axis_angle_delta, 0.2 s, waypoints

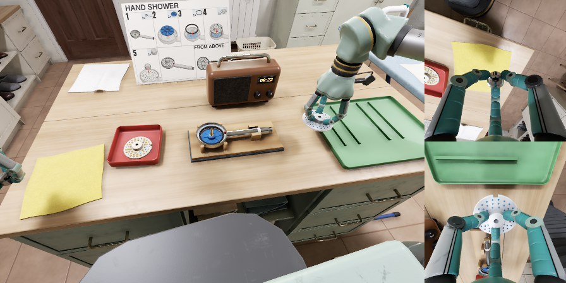R 456 -448 108, 0 0 -100, -81 59 0, 27, tips 0 -21 147, 21 12 147, -17 11 146. L 435 352 140, 0 0 -100, -67 74 0, 24, tips 0 20 147, 17 -9 146, -18 -10 147. Base. Head -15 50. Camera 100 -20 533, 62 -17 -77, -26 -97 0

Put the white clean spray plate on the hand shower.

right position: 1.8 8.9 0.9; rotation: 0.15 0.25 -0.96 0.5; gripper: 1.2; thumb: 0.0 1.0 -0.4; index: -1.3 -1.0 -0.6; middle: 1.1 -0.6 -0.5
left position: 0.0 0.0 0.0; rotation: 0.00 -0.12 -0.99 0.3; gripper: 0.9; thumb: 0.0 -1.0 -0.4; index: -1.0 0.7 -0.5; middle: 1.1 0.7 -0.6
head: 0.1 0.0
